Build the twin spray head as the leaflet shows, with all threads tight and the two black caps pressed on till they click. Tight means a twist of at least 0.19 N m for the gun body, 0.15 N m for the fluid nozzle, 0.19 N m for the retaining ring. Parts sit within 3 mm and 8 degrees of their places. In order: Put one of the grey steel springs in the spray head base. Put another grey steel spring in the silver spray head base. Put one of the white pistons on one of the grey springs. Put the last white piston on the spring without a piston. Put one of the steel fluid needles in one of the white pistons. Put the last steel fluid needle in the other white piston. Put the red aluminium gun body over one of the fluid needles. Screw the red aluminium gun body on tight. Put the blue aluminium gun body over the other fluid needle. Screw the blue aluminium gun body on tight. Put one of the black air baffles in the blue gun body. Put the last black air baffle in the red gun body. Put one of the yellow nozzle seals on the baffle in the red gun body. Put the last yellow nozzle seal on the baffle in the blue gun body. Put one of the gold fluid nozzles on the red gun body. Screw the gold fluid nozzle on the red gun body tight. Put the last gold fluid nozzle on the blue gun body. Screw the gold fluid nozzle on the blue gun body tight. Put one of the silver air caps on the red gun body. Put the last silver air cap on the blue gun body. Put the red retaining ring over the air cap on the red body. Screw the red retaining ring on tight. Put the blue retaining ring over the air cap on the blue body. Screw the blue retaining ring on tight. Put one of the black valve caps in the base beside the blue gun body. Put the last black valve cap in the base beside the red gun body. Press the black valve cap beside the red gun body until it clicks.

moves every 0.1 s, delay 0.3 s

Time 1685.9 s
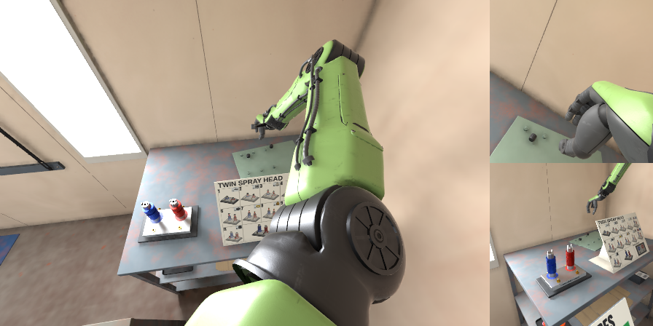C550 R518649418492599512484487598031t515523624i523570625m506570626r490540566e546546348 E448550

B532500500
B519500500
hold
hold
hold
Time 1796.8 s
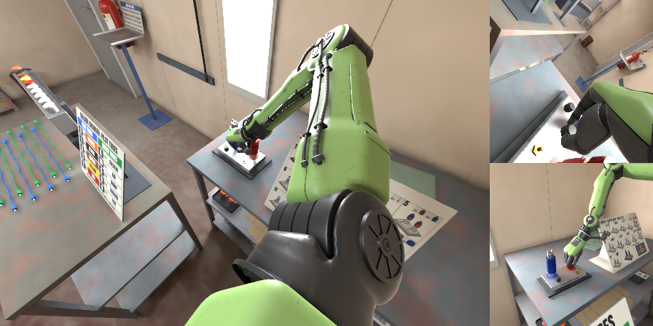C550 R495648389513597521414500552007t515531624i515562625m507545563r490543556e548541347 E448550

R504504492
R502502496
hold
hold
hold
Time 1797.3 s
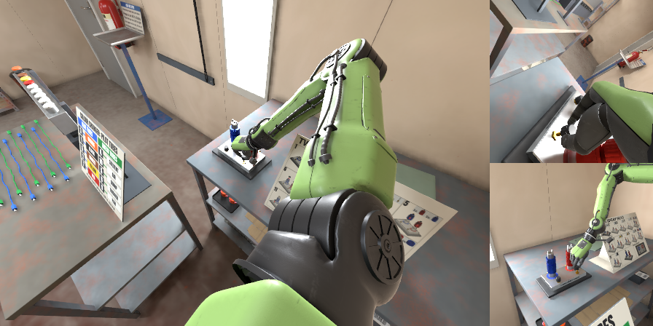C550 R499652384513597521415500552007t515531624i515562625m507545563r490543556e555545345 E448550

R500502500e499502500
R500505500e499505500
R500506500e499506500
hold
hold
hold
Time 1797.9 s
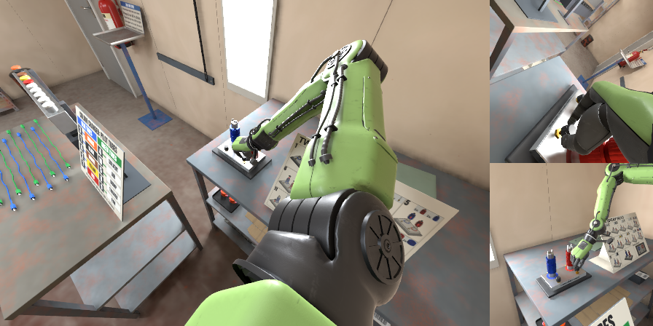C550 R500652383513597521415500552007t515531624i515562625m507545563r490543556e556545345 E448550

R500500499
hold
hold
R499500500
hold
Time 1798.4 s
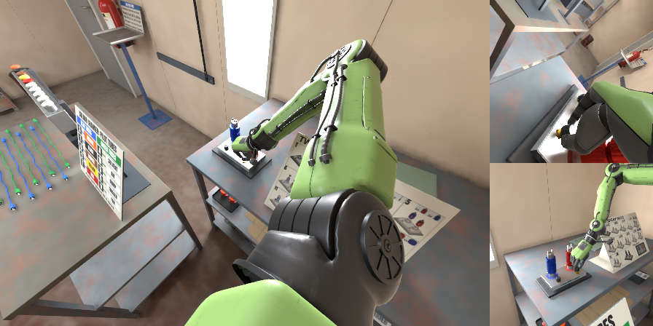C550 R500652383513597521415500552007t515531624i515562625m507545563r490543556e556546345 E448550

hold
hold
R500502500
R500503500
R500503500
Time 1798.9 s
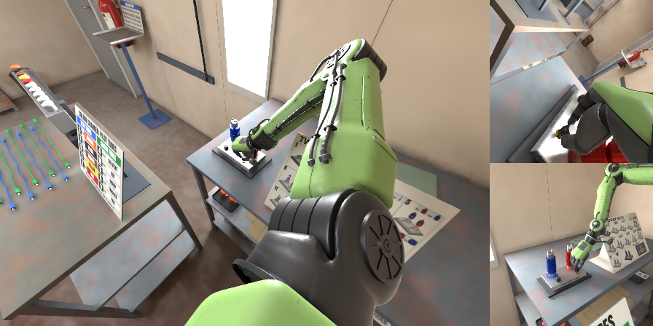C550 R500652383513597521415500552007t515531624i515562625m507545563r490543556e555545345 E448550

hold
hold
hold
R500502500t502510498i501492498m500501499
R500504500
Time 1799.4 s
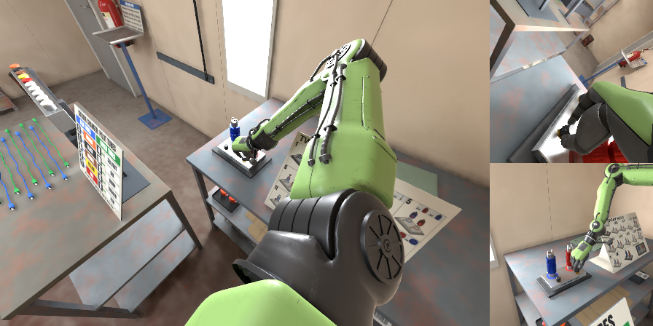C550 R500652383513597521415500552007t515531624i515562625m507545563r490543556e555545345 E448550

R500505500
hold
hold
Rt500508498
R500501500
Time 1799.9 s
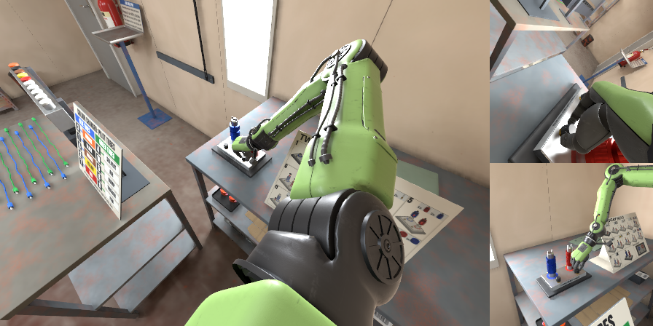C550 R500652383513597521415500552008t516531625i515563625m507546563r490543556e555545345 E448550

hold
Rt501512497i502489497m500499501
Rt502519493i503481493m500499502r500499501
Rt502523491i504478491m500500501
Ri504478491r500500499
Rm500500499r500501499
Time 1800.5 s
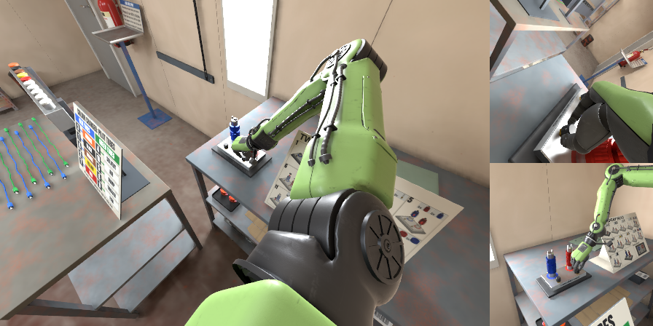C550 R500652383513597521415500552007t516531625i515562625m507545563r490543556e555545345 E448550

Rm500500499
hold
hold
R500501500
R500504500e499503500
R500506500e499506500
R500506500e500506500
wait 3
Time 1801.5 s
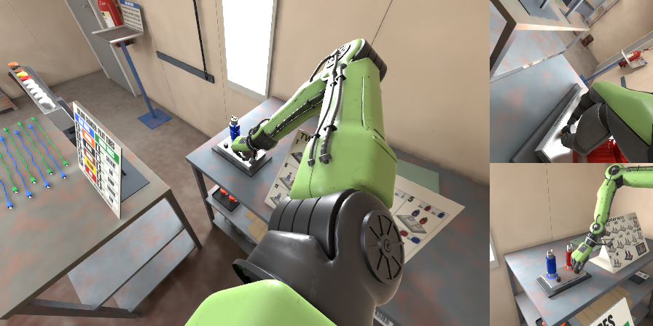C550 R499651383513597522415500553006t515532624i516561625m507545563r490543556e555545346 E448550

Rt502520493i503482494
Rt502517495i502486496
Rt502514496i502488497
Rt502512497i502490497
Rt501511497i501491497
Rt501509498i501493498
Rt501508498i501495499
Rm500500501
Rr500500501
hold
R501498501e501497500
R501495501e501494500
R501494501e501493500
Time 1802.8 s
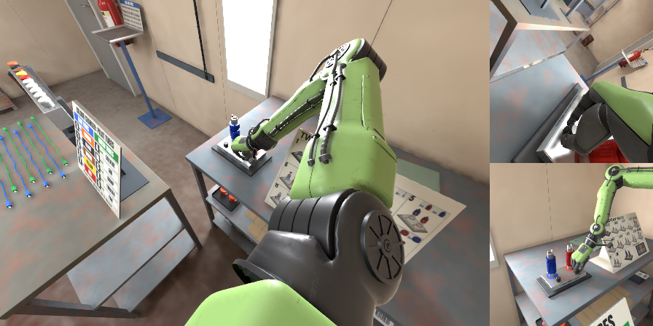C550 R499652383513597521415500552007t515531624i516561625m507545563r490543556e555545346 E448550

hold
Rt499506499i500494498m500500501r500499501
Rt499504499i500495498m500499502
Rt499503500i500496499m500499503r500499502
Rt498502499m500499503r500499503
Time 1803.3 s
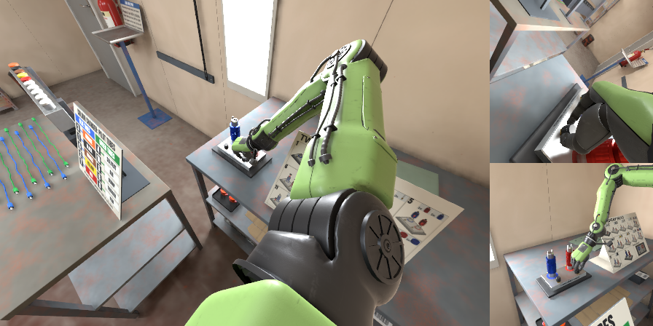C550 R500652382513597521415500552007t517532624i516562626m507545563r490543557e556546345 E448550

Rt499502499i500498499m500500501r500500501
Rt500501500i500499500m500501499r500500499
Rt500499500i500501500m500500498r500501498
Rt500498500i500503500m500500498
Rt500497500i500504500m500500499
R500500500t500495500i500505500m500500501r500499501
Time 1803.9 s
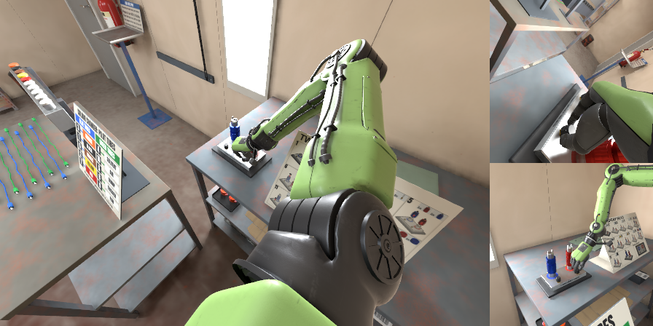C550 R500652383513597521415500552008t517530625i516563626m507544566r490542559e555545345 E448550

Rt499496500m500498504r500498504
Rm500500506r500499505
Ri499500500m500500506r500499505
Rt499500500m499501505r500499504
Rm499500502
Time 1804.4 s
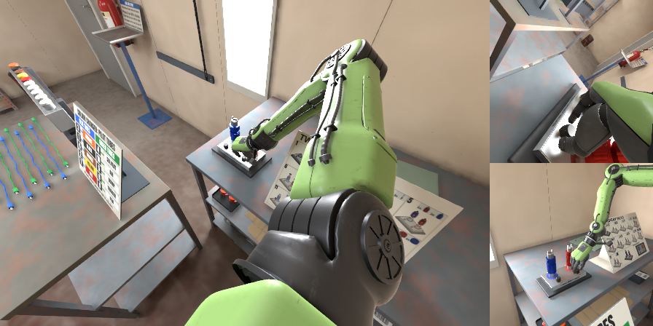C550 R500652383513597521415500552015t517525625i516569626m507543567r490541560e555545345 E448550

Rm500500502
Rr500500501
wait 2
R500499500
R500494500e499494500
R500488500e499488500
R500487499e499486500
R500493499e500493500
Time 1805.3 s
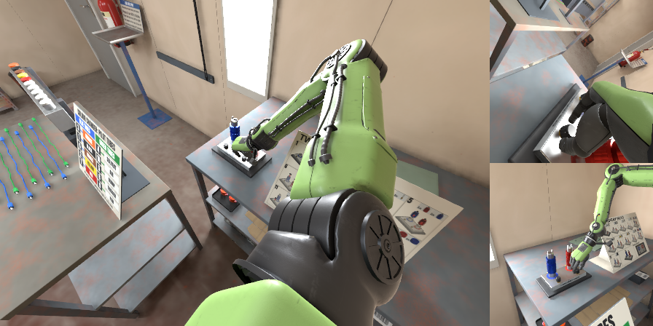C550 R500652383513597521415500552016t515525625i515569626m507543574r490540566e556546345 E448550

Re500498500
hold
hold
hold
Rt499504500i500495500
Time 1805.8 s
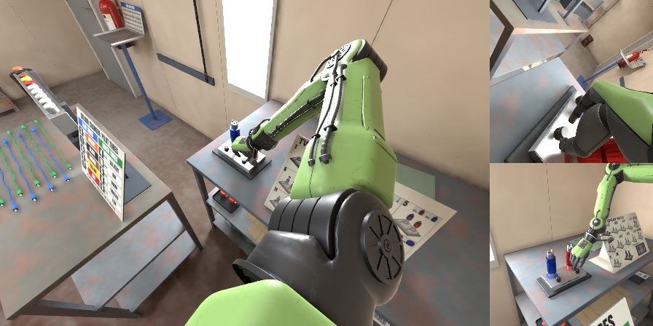C550 R500652383513597521415500552016t515525625i515569626m507543574r490540566e555545345 E448550

Rt499506500i500493500
Rt500506500i501493500
Rt500505500i501493500
Rt500505500i501493500
Rt500505500i501493500
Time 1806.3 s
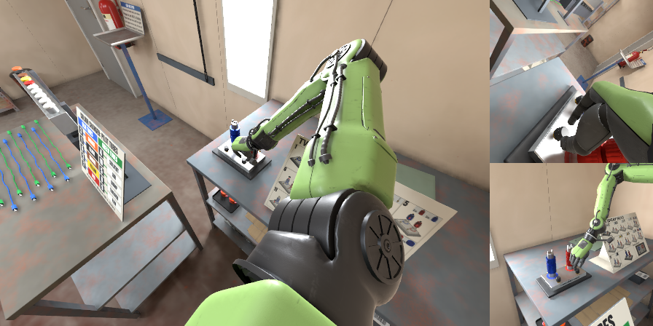C550 R500652383513597521415500552009t515529625i515564626m507543574r490540566e555545345 E448550

Rt500505500i501493500
Rt500505500i501494499
Rt500505500i500496499
Rt500506500
Rt501507498i501493498
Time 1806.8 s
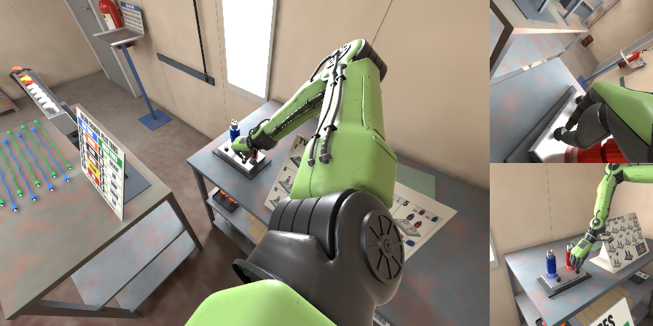C550 R500652383513597521415500552000t515537625i517554626m507543574r490540566e555545345 E448550

Rt502516493i503483493m500500497r500500497
Rt503525488i505474487
Rt503528486i505472485m500500497r500500497
Rm500500497r500500497
Rt505527487m500500497r500500497
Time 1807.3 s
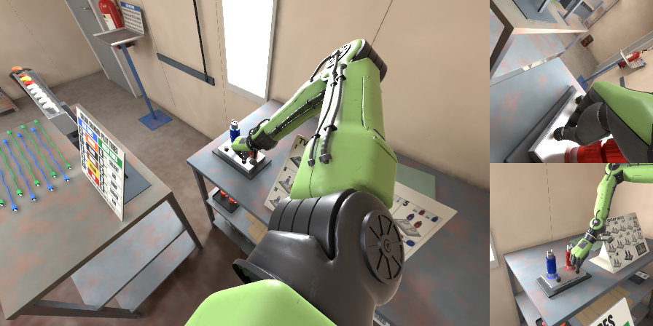C550 R500652383513597521415500552000t515541624i518550625m507543572r490540564e555545345 E448550

R500503500m500500497r500500497e500502500
R500507500m500500497r500501497e500507500
R500509500m500500497r500501497e500509500
R501509499m500500497e500507500
R502509499r500501498
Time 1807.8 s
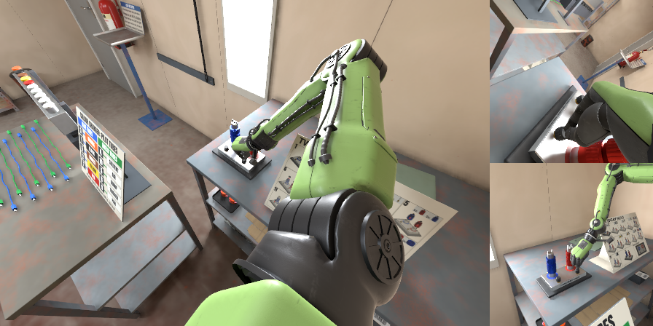C550 R499652383513597522415500552000t512542624i517548625m507543567r490540560e555545345 E448550

Ri505477487m500501498
Rr500501499
Rm500501499r500501499
hold
R504505497r500501500e504500499
R504499497e504494499
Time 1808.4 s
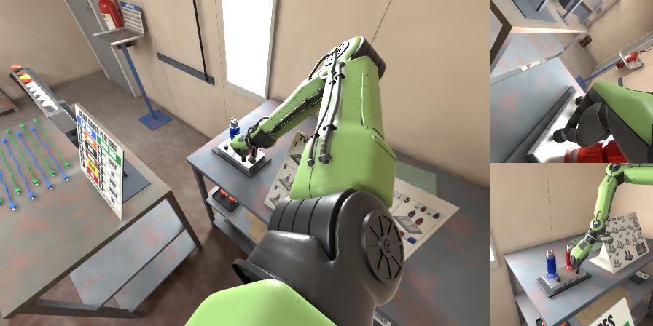C550 R498650385513596523415499553000t510540624i518545624m507545563r490542556e554545347 E448550

R503494498e504491499
R502493498e502492499
R501495498
hold
hold
hold
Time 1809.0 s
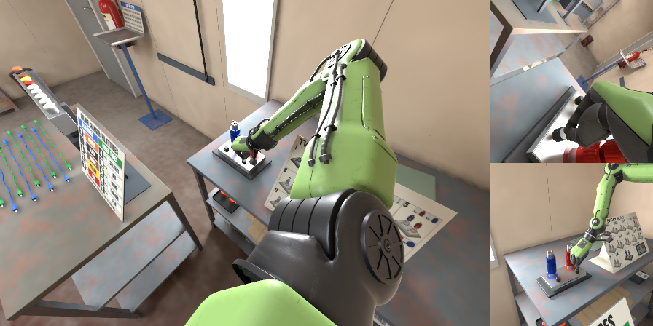C550 R500652383513597521415500552000t509542623i518546624m507545563r490543556e555545345 E448550

R500498500
R500493500e499493500
R500487499e499487500
R500481500e499481500
R500476500e502479499
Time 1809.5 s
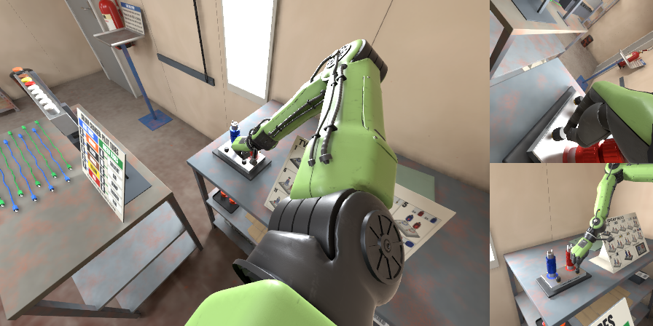C550 R500652383513597521415500552000t509542623i518546624m507545563r490543556e556545345 E448550

R500471500e505478498
R501470499e505479498
R501473499e502478499
R501473499e500477500
R501474499e499477500
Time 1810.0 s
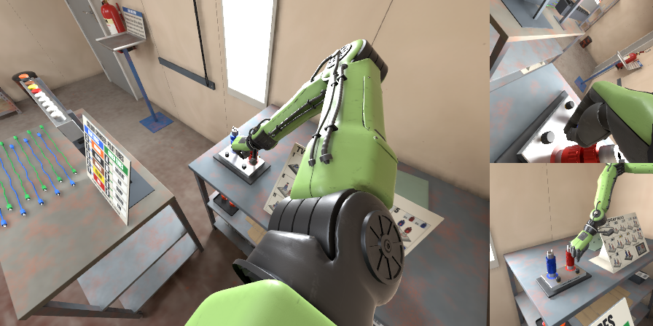C550 R499651383513597522415499552000t509542623i518546624m507545563r490543556e556546345 E448550

R501473499e500477500
R502474499e500477500
R502473499e500477500
R502474499e500477500
R501474499e500477500
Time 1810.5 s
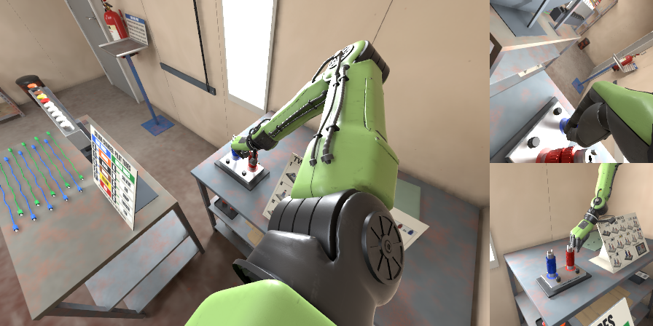C550 R499651383512597522415499552000t509542623i518546624m507545563r490543556e557546345 E448550

R501473499e500477500
R501474499e499477500
R501477499e497476501
R502483499e495478502
R501490499e496487501
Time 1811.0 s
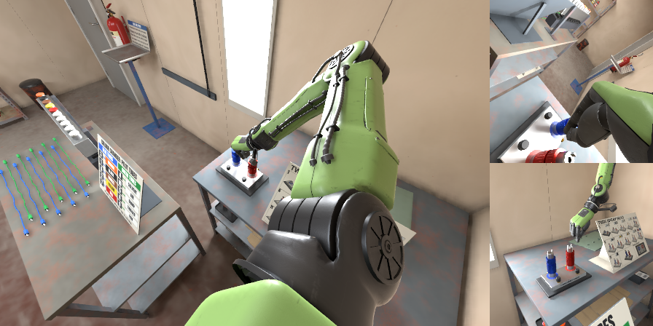C550 R499651383512597522415499552000t509542623i518546624m507545563r490543556e557545345 E448550

R500497500e498496501
hold
hold
hold
hold
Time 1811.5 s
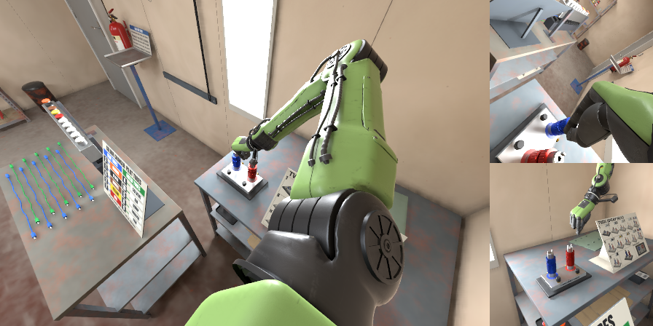C550 R500652383513597521415500552000t509542623i518546624m507545563r490543556e556546345 E448550

Rt508521492i503483492m500500501
Rt506492502i499513503m500499505r500498504
Rt503458503i497541504m500501507r500497507
Rt502451500i498555500m500499509r500499505
Rt502458496i499546496m500499507r500499506
hold
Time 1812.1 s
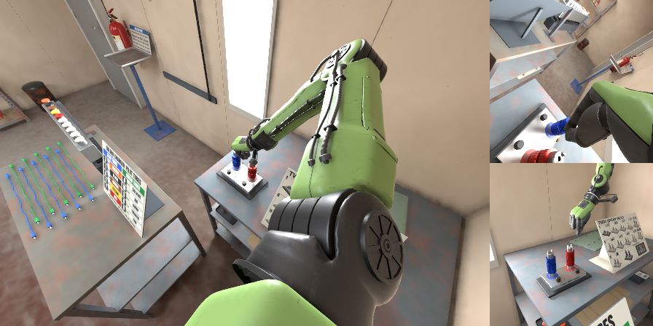C550 R500652383513597521415500552000t512538625i517551625m507544566r490542558e555545345 E448550

hold
hold
Rt500499500
hold
hold
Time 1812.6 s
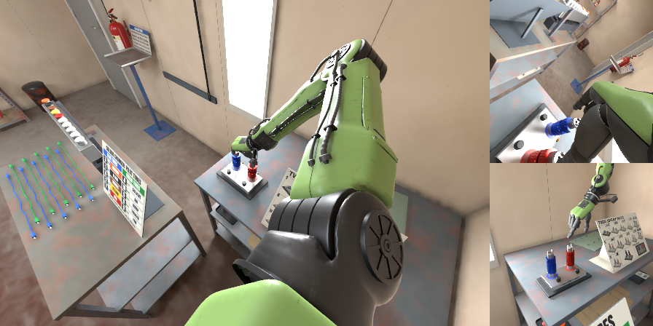C550 R500652383513597521415500552069t515488623i515601625m507543574r490540566e555545345 E448550

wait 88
Ri500503499
hold
hold
hold
hold
hold
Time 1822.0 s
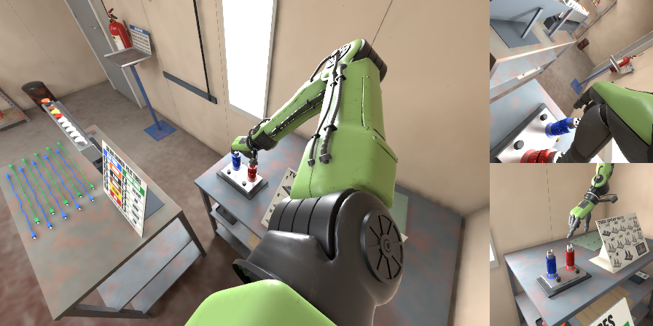C550 R500652383513597521415500552071t515488623i515604624m507543574r490540566e555545345 E448550

hold
hold
hold
hold
hold
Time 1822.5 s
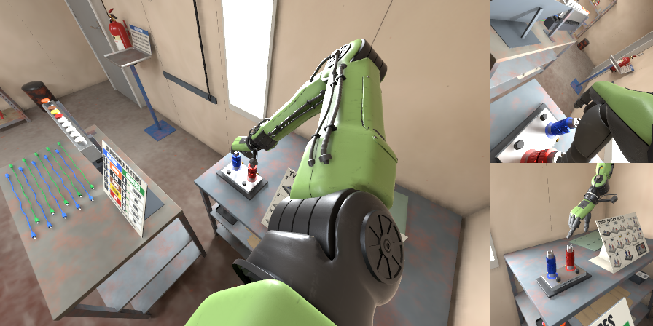C550 R500652383513597521415500552071t515488623i515605624m507543574r490540566e555545345 E448550

hold
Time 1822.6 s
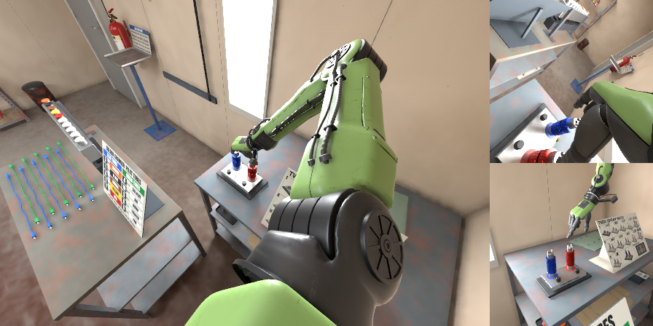C550 R500652383513597521415500552071t515488623i515605624m507543574r490540566e555545345 E448550

hold
hold
hold
hold
hold
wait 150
done
